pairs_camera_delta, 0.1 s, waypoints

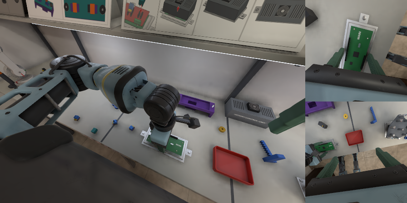R 277 61 164, 0 66 75, 92 29 -26, 110. L 49 148 392, 13 70 71, -40 69 -61, 68. Base. Head 23 49. Camera 422, 0 -66 -75

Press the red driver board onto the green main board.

R: position x=+0 y=+0 z=+0 | L: position x=+0 y=+0 z=+0 rotation rx=+0.2 ry=-0.5 rz=+0.6 | head pan=-0.6 tilt=-0.1
